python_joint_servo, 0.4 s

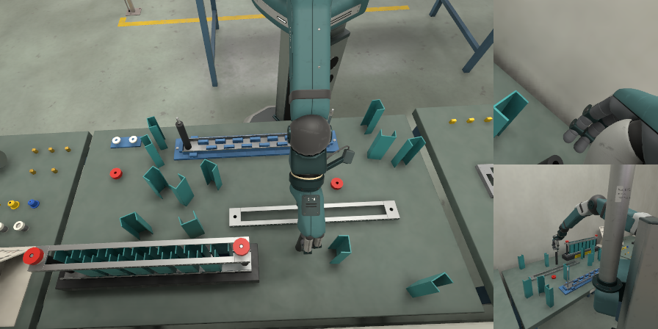R joints -55 63 61 19 0, 480 622 148, 0 0 -100, 58 82 0, 31, tips 16 24 125, 24 70 126, 6 70 125. Torso joints 736. Base. Camera 676 716 773, -26 -43 -86, -82 57 -4
arm.servo_j([-0.956, 1.098, 1.058, 0.336, -0.001])
arm.gripper.move(0.031)
arm.move_thumb(0.016, 0.024, 0.125)
arm.move_index(0.024, 0.070, 0.126)
arm.move_middle(0.006, 0.070, 0.125)
torso.move(0.736)
base.move(0.000, 0.000, 0.000)

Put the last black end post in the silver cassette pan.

arm.servo_j([-0.955, 1.142, 1.046, 0.302, -0.002])
arm.move_thumb(0.015, 0.024, 0.125)
